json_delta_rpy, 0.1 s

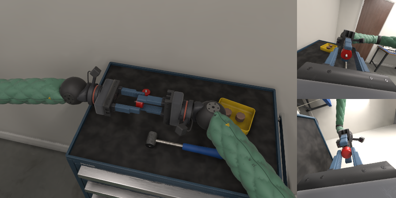R 657 -176 164, -14 99 0, 0 0 100, 29. L 656 -166 164, 14 -99 0, -99 -14 0, 50. Camera 177 -386 817, 59 23 -77, 36 -93 0

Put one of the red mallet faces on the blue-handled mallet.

{"right": {"position": {"x": 1.3, "y": -5.9, "z": 0.0}, "grip": 0.00}}
